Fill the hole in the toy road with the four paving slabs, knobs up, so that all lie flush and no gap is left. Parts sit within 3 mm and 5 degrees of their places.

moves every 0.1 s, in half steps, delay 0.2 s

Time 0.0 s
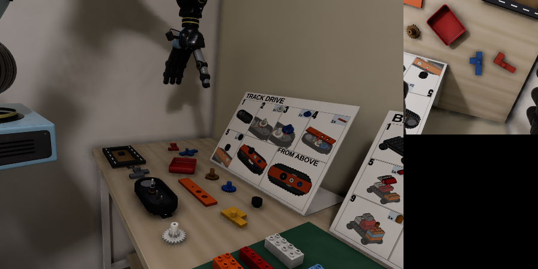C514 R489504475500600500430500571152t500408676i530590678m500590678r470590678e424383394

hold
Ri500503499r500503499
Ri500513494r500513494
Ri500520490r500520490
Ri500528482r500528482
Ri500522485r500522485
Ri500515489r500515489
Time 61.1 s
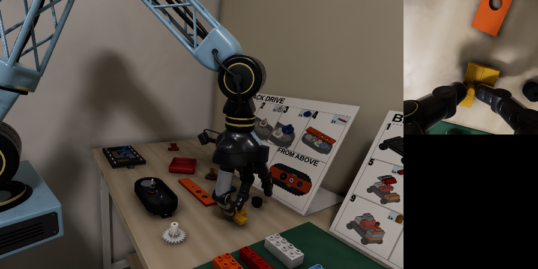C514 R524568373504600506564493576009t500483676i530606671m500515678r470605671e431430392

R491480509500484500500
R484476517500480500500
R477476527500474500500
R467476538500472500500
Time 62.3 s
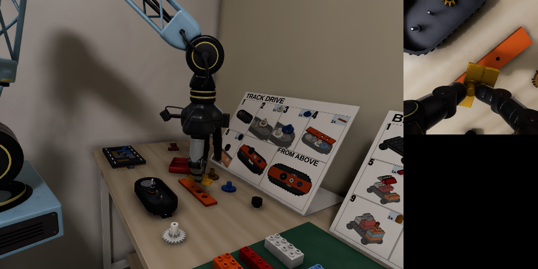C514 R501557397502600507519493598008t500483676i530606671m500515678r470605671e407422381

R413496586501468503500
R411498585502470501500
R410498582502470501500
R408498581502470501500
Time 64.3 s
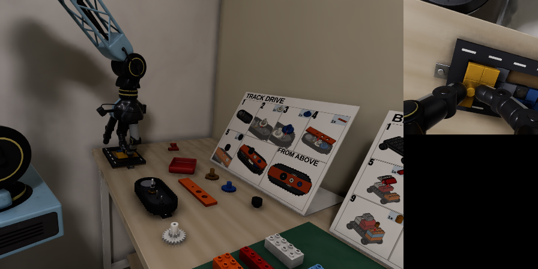C514 R440564452495600505431493572008t500483676i530606671m500515678r470605671e392421376

hold
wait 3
R500500500
R500502500
R500506500499500502500
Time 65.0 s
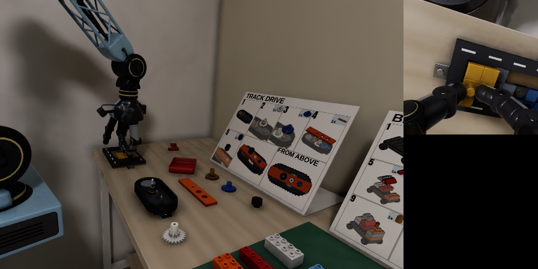C514 R440564452495600506430492571008t500483676i530606671m500515678r470605671e392421376

R499508502
R499508502
R500506500
R501504498
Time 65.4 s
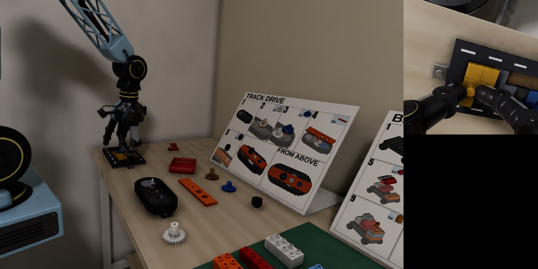C514 R440566452494600506430492571008t500483676i530606671m500515678r470605671e392421378

R500504500
R500502500
hold
hold
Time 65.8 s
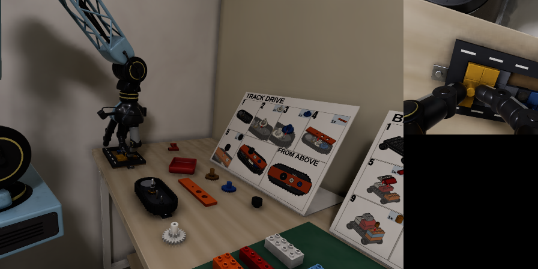C514 R440567452494600506430492571008t500483676i530606671m500515678r470605671e393421378

hold
R500500500
hold
R500502500
R500504500
R500504500
R500504500
R500504500
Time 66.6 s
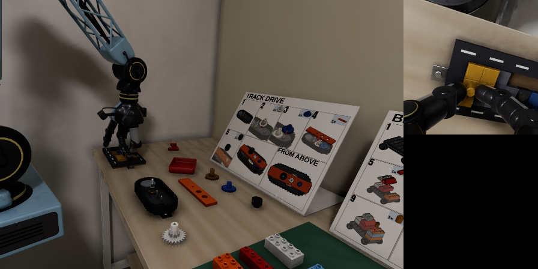C514 R440567452494600506430492571008t500483676i530606671m500515678r470605671e393421379

R500504500
R500504500
R500504500
hold
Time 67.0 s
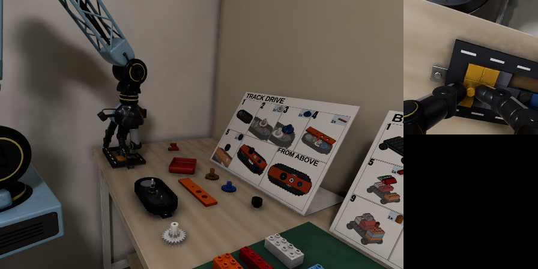C514 R440568452494600506430492571008t500483676i530606671m500515678r470605671e393421380

R500502500m500495498
hold
hold
Rt500502499m500497499
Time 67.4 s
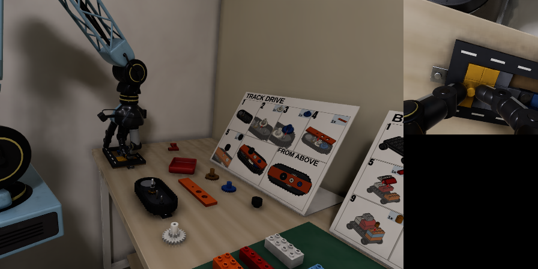C514 R440568452494600506430492571008t500483676i530606671m500515678r470605671e394421380

R500502500500498500500t500499500m500499500
Rm500501500
hold
Rt500498500m500501499
